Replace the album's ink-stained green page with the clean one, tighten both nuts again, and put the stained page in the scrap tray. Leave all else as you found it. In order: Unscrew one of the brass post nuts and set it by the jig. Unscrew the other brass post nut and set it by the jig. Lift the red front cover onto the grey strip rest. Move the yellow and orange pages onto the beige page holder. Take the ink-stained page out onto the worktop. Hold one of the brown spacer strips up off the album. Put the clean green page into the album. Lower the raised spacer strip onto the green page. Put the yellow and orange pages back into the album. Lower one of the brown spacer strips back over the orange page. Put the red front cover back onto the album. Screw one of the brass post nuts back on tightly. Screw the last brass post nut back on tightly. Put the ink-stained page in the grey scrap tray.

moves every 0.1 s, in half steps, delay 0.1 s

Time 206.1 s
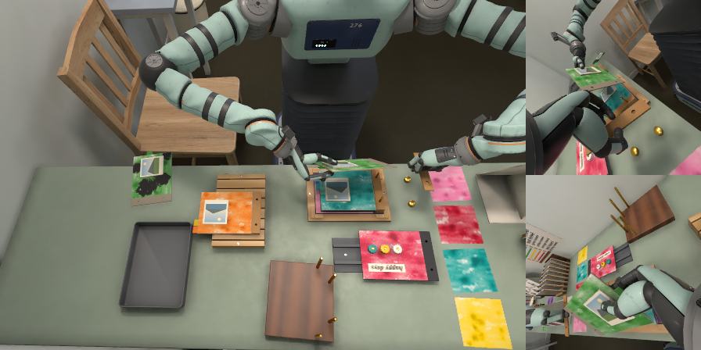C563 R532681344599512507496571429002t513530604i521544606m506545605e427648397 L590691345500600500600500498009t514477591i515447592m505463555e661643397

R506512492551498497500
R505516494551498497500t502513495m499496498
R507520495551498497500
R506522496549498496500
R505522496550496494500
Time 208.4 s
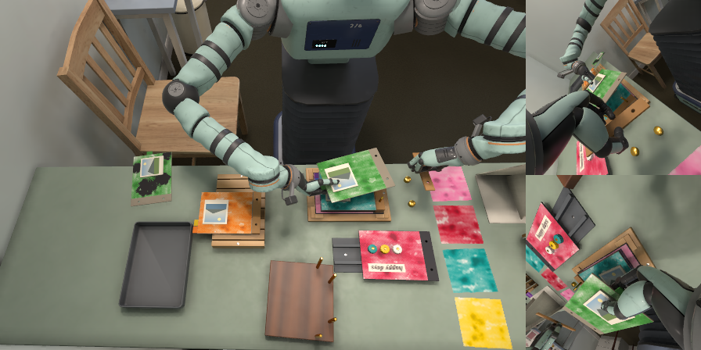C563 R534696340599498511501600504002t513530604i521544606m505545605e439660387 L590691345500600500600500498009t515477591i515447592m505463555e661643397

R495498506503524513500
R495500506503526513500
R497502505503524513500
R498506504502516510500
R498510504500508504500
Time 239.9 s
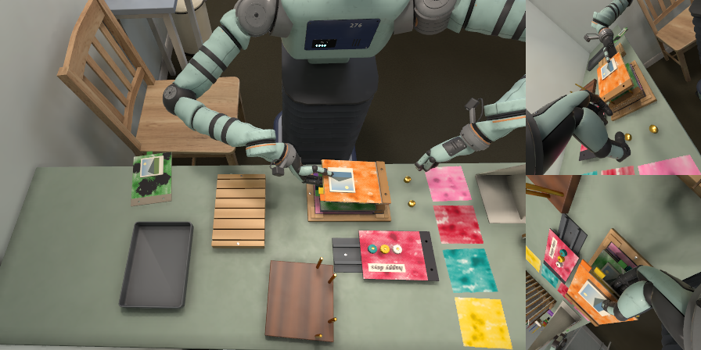C563 R532695346599498485501600492009t514532602i519553605m505552605e431679401 L594689348500600499594500535020t513484590i514438592m505464562e667638407

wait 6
Rt501513495
hold
hold
R499500497 L488498496501506503500
R499504493500502496500 L473502491500514504500
R500506491 L455506483498524508500e471524451
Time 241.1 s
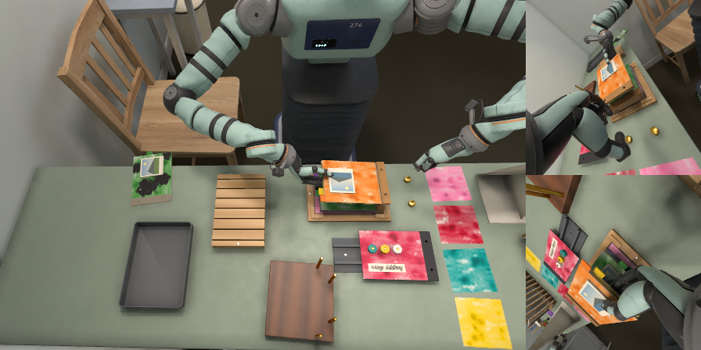C563 R532695345599497485501600491009t514532603i519553605m505552605e431679401 L592689347499600500595501531020t513484590i514438592m505464562e667638405

R499506493500500496500 L438506477499532511500e460530439
R497506496499500497500 L432506474499536511500e452536435
R497504501 L437508479497532510500
L447510486498524508500
L457510491497514505500
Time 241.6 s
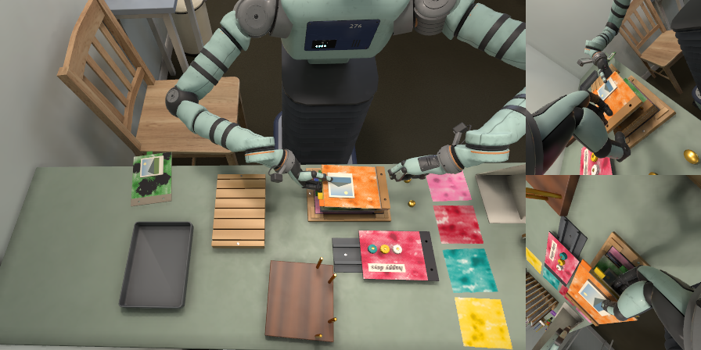C563 R531697343599495485504600492009t514532603i519553605m505552605e432681401 L576692341490600501599510503020t513484590i514438592m505464562e657646391

L465514498498506504500
L468516501499504502500
R501498503 L474514502
L481510502
L490504502
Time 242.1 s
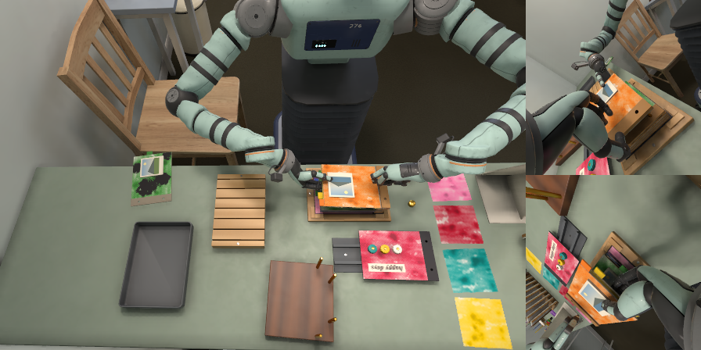C563 R531697343599495485504600491009t514532603i519553605m505552605e432681401 L567697340488599501599512497020t513484590i514438592m505464562e650651385

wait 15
Rt500514494
hold
hold
hold
hold
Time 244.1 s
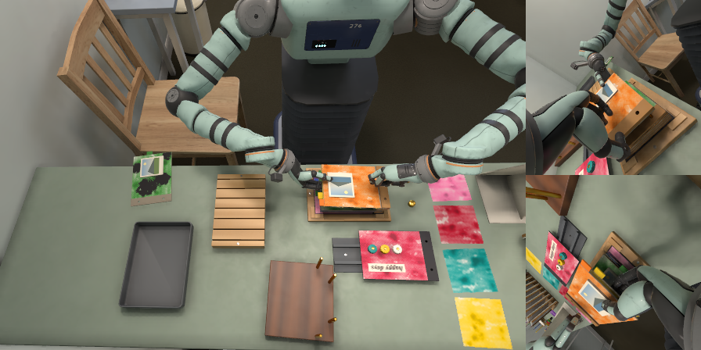C563 R531697343599495485504600491009t514532603i519553605m505552605e432681401 L566697340488599501599512497020t513484590i514438592m505464562e649652384

hold
L500504504498498499500
L502512505
L502514505
L501512503
L501510503
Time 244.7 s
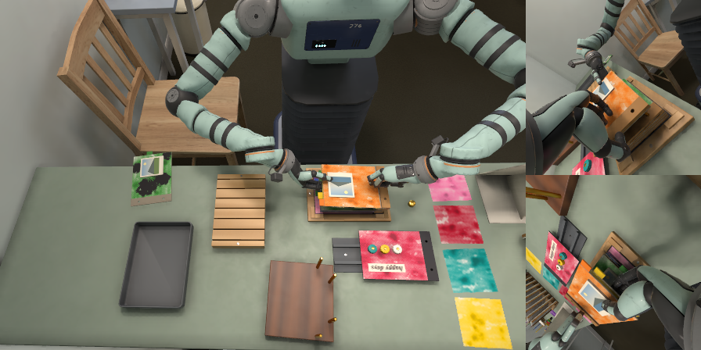C563 R531697343599495485504600491009t514532603i519553605m505552605e432681401 L566700340489599500599511498020t513484590i514438592m505464562e650653385

L501506503
Rm500493497 L501502503
L501500503501500498500
hold
L499500502
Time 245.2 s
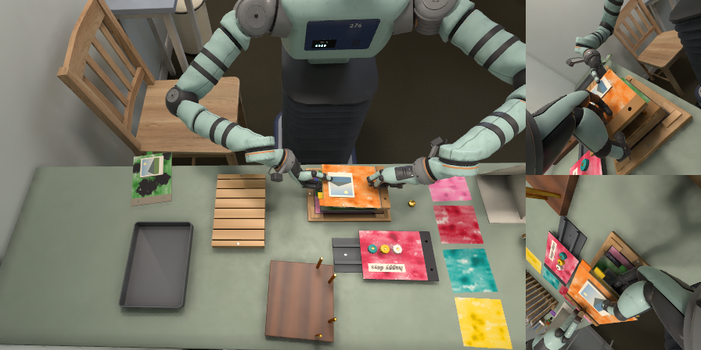C563 R531697344599495485504600491009t514532603i519553605m505552605e432681401 L567702340489599500599511498021t513484590i514437591m505464562e649654385

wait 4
L501498503
hold
hold
L501496503t500497500i500503500
Lt501495500i501505500
hold
Li501505500
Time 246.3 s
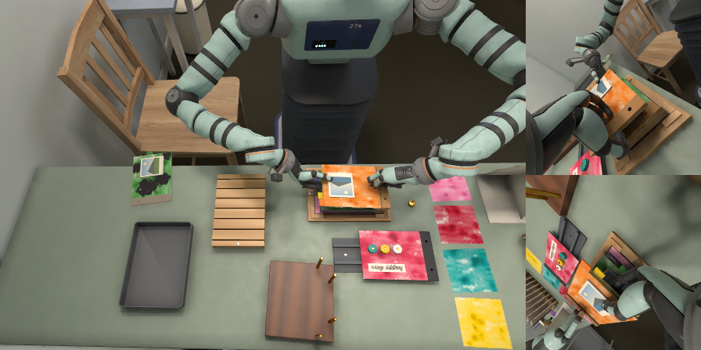C563 R531697343599495485504600491009t514532603i519553605m505552605e432681401 L567702340489599500599511498016t514481590i514441591m505464562e649654384

Lt500498500i500505500
Li500505500
Lt500498500i500505500
Rt501513494 Lt500497500i500505500
Lt500500499i500501500
Lt500498499i500503498m500500498
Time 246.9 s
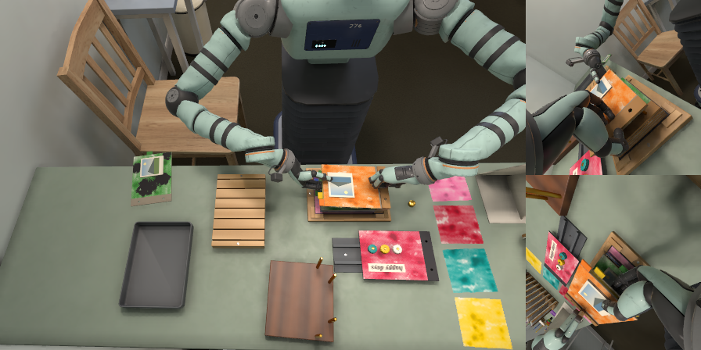C563 R531697343599495485504600491009t514532602i519553605m505552605e432681401 L567701340489599500599511498010t514478591i515447592m505464562e649653384

Lm500500497
L501496503t501496499i501504498
Lm500500497
L499498502t500497499m500500497
hold
Lm500500497
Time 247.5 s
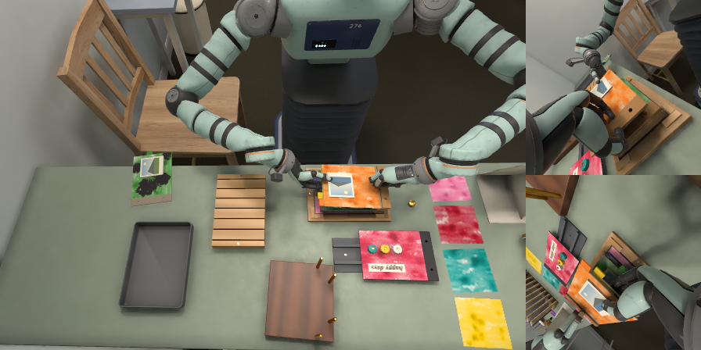C563 R531697343599495485504600491009t514532602i519553605m505552605e432681401 L567701340489599500599511498009t515477591i515447592m505463558e649653384

hold
hold
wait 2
L499490502
L499484502
L501482503
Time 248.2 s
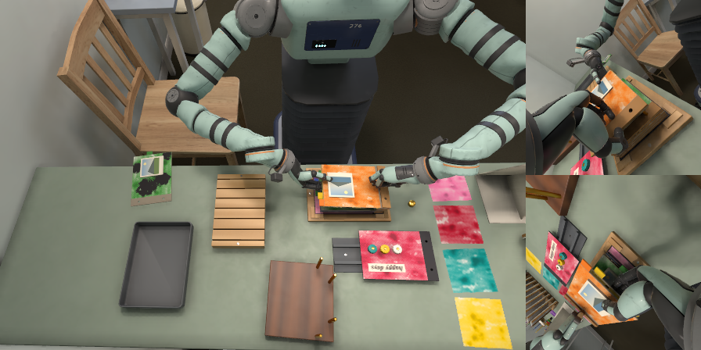C563 R531697343599495485504600492009t514532602i519553605m505552605e432681401 L567700340489599500599511498009t514477591i515447592m505463555e649653384

Rt501513495 L501482503
hold
hold
L499496502
hold
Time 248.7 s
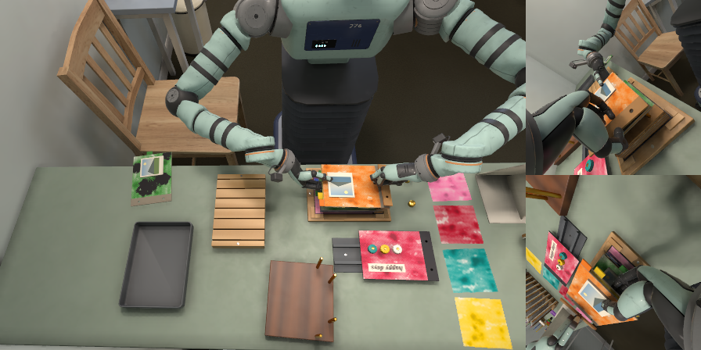C563 R531697343599495485504600491009t514532602i519553605m505552604e432681401 L567698340489599500599511498009t514477591i515447592m505463555e650652384

L501496503
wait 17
L501486503
L503476504
L515474506499500497500
L529478508
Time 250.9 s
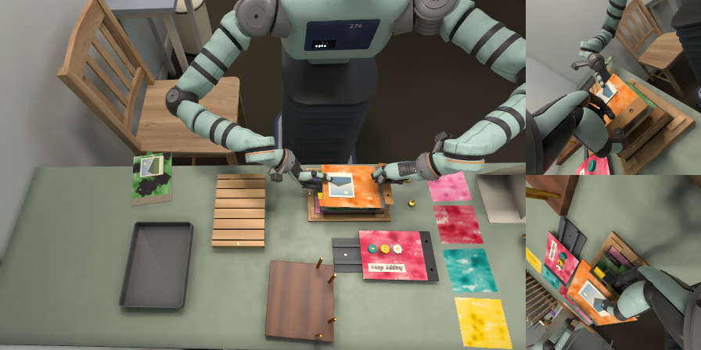C563 R531697343599495485504600491009t514532602i519553605m505552604e432681401 L567695340489599500599511498009t514477591i515447592m505463555e650651385

R501492503 L538484513500500496500
R501488503 L545488514501500494500
R501488503t500514495 L549490514499500493500
R500488500 L549492514499500493500
L547492513502500492500
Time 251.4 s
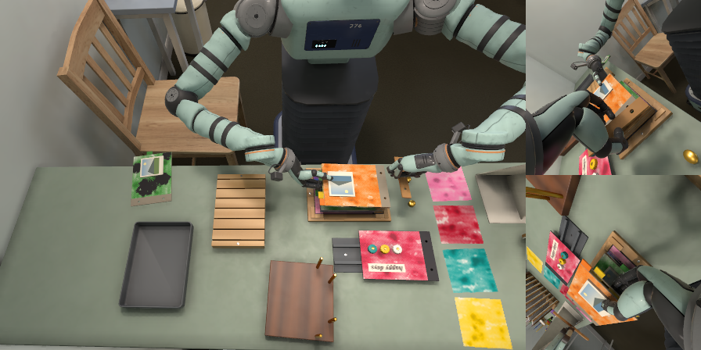C563 R532696344599495485504600491009t514532603i519553605m505552605e432681401 L578692343494600499600506498009t514477591i515447592m505463555e656647391

L545492512502500492500
L537494510
L527494509500500496500e508488511
hold
L503496504
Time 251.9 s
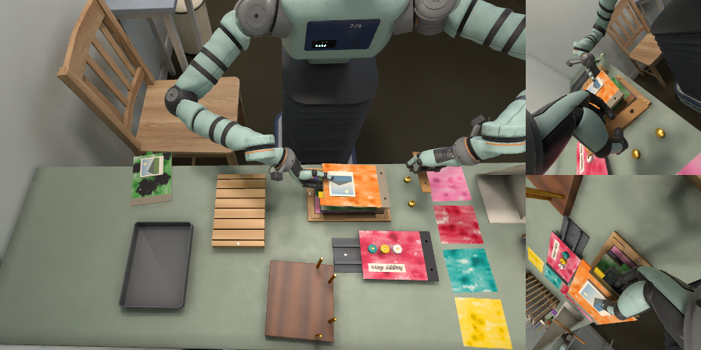C563 R532695343599495485504600492009t514532603i519553605m505552605e432680401 L589691345499600500600501498009t514477591i515447592m505463555e661643397

hold
hold
hold
R500496504
hold
hold
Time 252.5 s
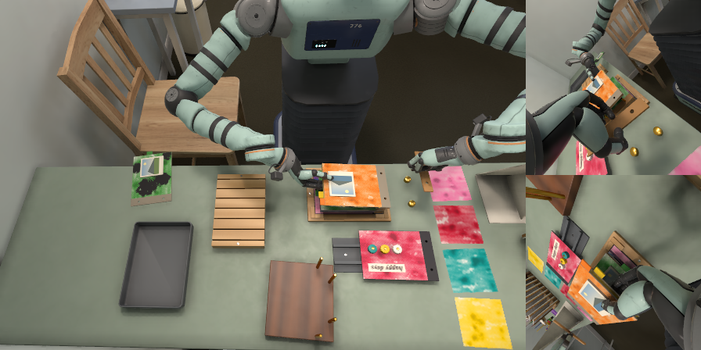C563 R532695343599495485504600491009t514532603i519553605m505552605e432680401 L590691346500600500600500498009t514477591i515447592m505463555e661643397

hold
hold
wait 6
Lt500496498i500504499m500499500
hold
hold
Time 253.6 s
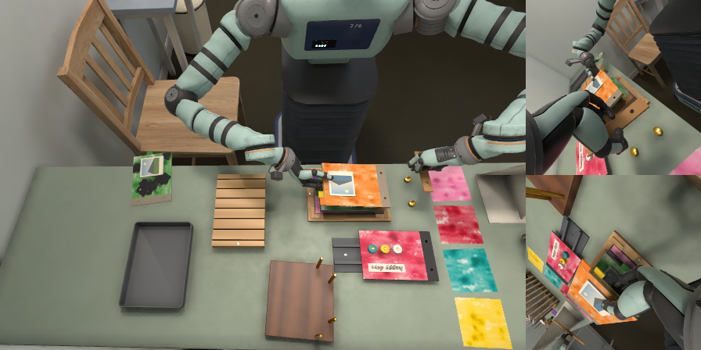C563 R532695343599495485504600491009t514532603i519553605m505552605e432680401 L590691346500600500600500498009t514477591i515447592m505463555e661643397

R499498506
R498498512
R500498513499500502500
R500496513i499494499
hold
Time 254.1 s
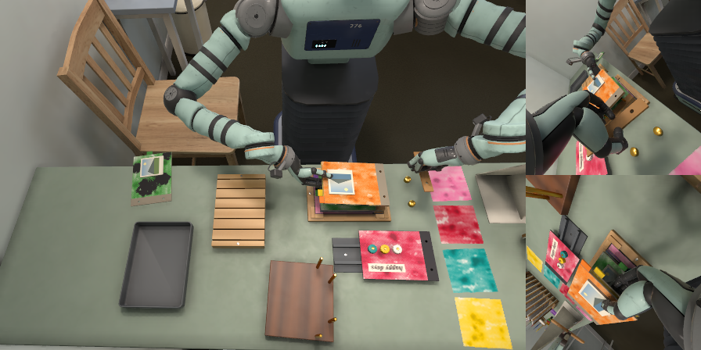C563 R531696345599496484503600491009t514532603i519553605m505552605e431680402 L590691346500600500600500498009t514477591i515447592m505463555e661643397

hold
Rt500513494
Ri500494498
hold
hold
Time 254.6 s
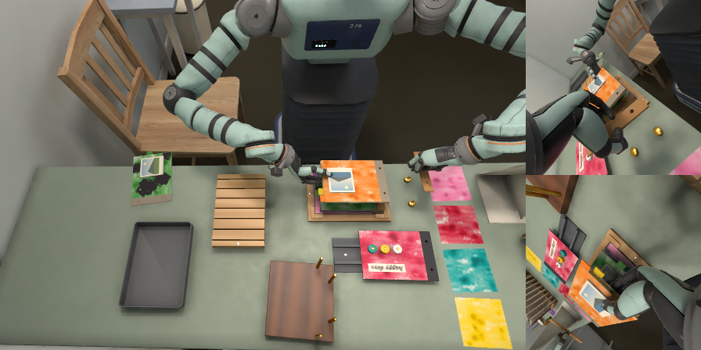C563 R531695346599496485503600491008t514532603i519554606m505552605e431680402 L590691346500600500600500498009t514477591i515447592m505463555e661643397

hold
hold
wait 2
Rm500494497
hold
hold
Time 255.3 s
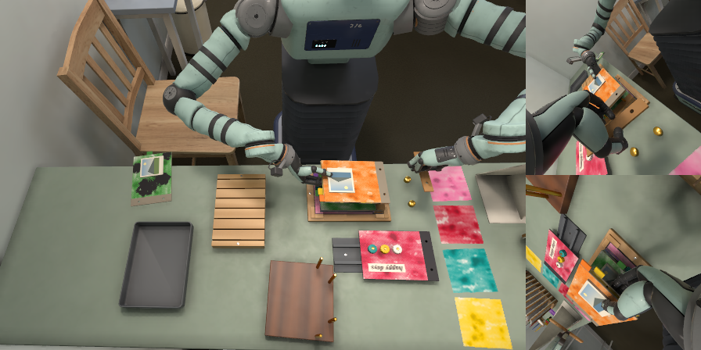C563 R531695346599496485503600491009t514532603i520553605m506552605e431680402 L590691346500600500600500498009t514477591i515447592m505463555e661643397

hold
hold
hold
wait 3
R501498503498502504500
R501498503499502506500
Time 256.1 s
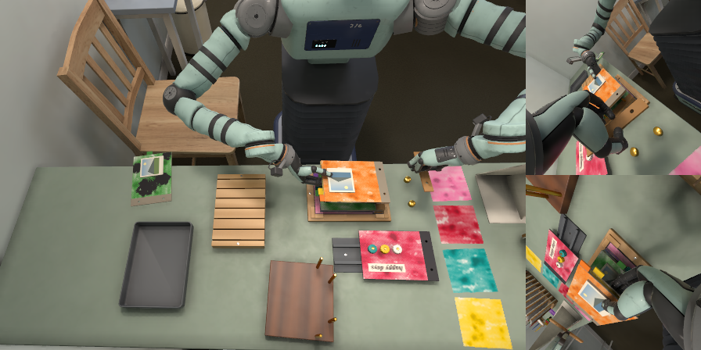C563 R531696346599496484502600491009t514532603i520554605m506553604e431680402 L590691346500600500600500498009t514477591i515447592m505463555e661643397

hold
hold
hold
Rt501513494
hold
hold
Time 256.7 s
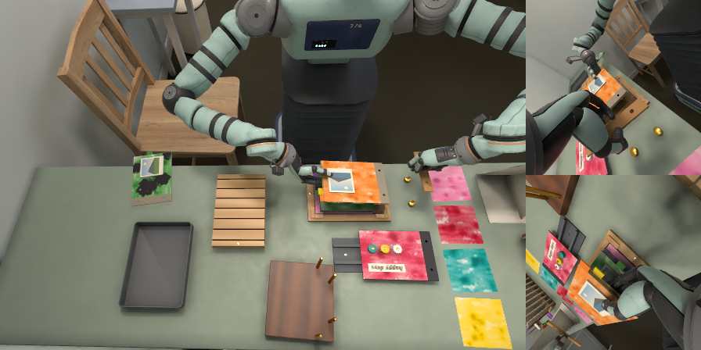C563 R531696346599499484500600491009t514532602i520554605m506553604e431679401 L590691346500600500600500498009t514477591i515447592m505463555e661643397

Rt501513495
hold
Ri499493498
hold
hold
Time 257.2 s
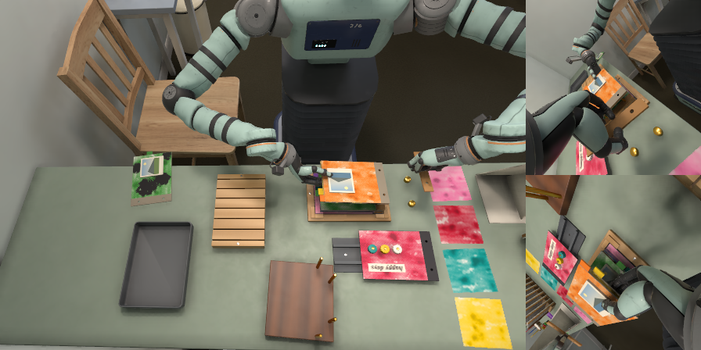C563 R531696346599499484500600491009t514532603i520554606m506553604e431679401 L590691346500600500600500498009t514477591i515447592m505463555e661643397

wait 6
R500496504502502501500
R499494506504504500500m499493498
R498496504503504499500
R499496502
hold
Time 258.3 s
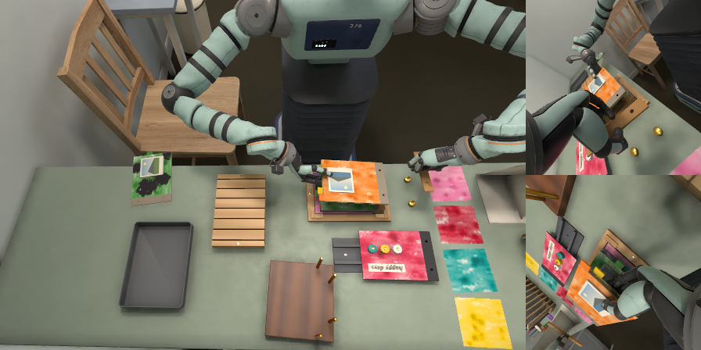C563 R531695346598499482499600493009t514532603i520554606m506553605e430678401 L590691346500600500600500498009t514477591i515447592m505463555e661643397

hold
hold
Rm500493497
hold
hold
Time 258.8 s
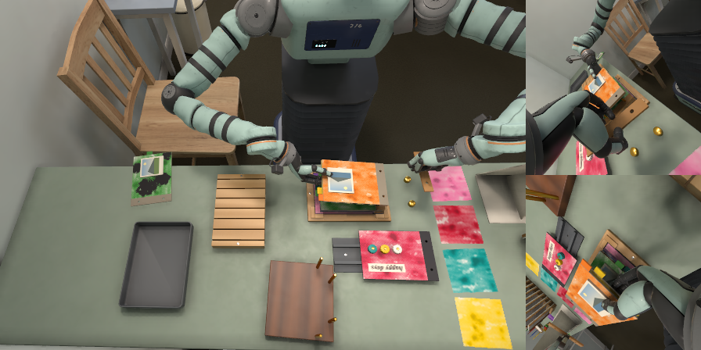C563 R531695346598499481499600493009t514532603i520554605m506553605e430678401 L590691346500600500600500498009t514477591i515447592m505463555e661643397

hold
hold
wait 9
R501498503499496502500
R500498500497494501500 Lt500498498i501505497
R500496500497496501500
